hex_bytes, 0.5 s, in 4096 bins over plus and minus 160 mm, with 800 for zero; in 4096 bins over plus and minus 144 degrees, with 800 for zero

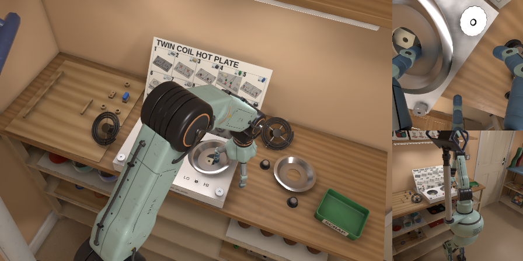R 178 969 582, 2 100 1, 94 -2 -34, 119, tips 0 -67 147, 59 34 147, -59 34 147. Base. Camera 1030, 4 80 60, 100 -5 0

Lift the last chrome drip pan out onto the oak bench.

8067B475F8247FB8002868007CC802800800800800800800800800800
